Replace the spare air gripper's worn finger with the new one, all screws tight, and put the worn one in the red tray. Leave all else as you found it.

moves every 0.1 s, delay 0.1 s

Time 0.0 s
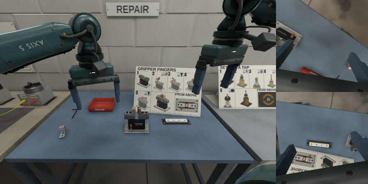C528 R558542328500600500406500466110e613506280 L469554327500600500406500465110e415520279 E480528

hold
B504499495
B514497482
B527494466
B539491451
B546489441
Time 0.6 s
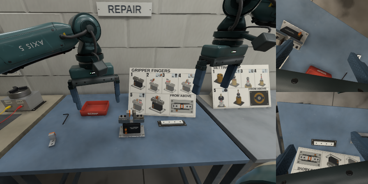C528 R558541328500600500406500466110e612506281 L469554327500600500406500466110e414520276 E480528

B550487435
B550487436
B546488441
B537491451
B527494465
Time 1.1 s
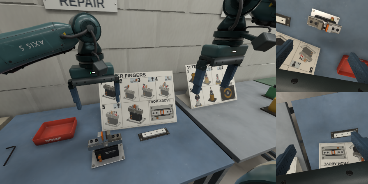C528 R558542328500600499406500466110e612506280 L469555327500600500406500465110e414520275 E480528

B513497482
hold
hold
hold
hold
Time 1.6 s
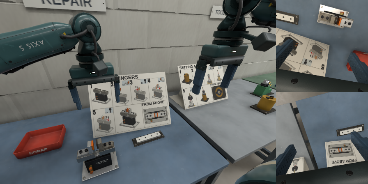C528 R558541328500600500406500466110e613506281 L469554327500600500406500466110e415520280 E480528

hold
hold
hold
E510506
E536521
E569540
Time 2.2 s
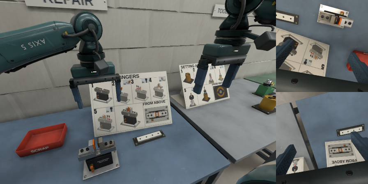C529 R560541326500600500405500468110e614506278 L471554328500600500405500468110e416520281 E481529

E598557
E611565
E605562
E580547
hold
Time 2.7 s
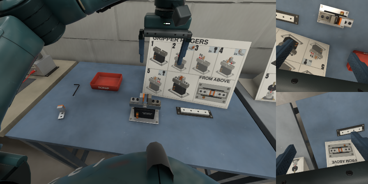C546 R601535286500600500402500519110e624500218 L524548332500600500402500518110e453513318 E511546

hold
hold
hold
hold
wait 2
L493502503500494500460e492495500
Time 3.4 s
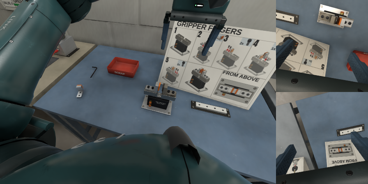C550 R607534276500600500404500530110e622498205 L535546329500600500404500529110e463512324 E517550

L484504507500485500460e481491500
L471508513500473500460e469494502
L460513517500463500460
L454515520500457500460
L452515521500454500460
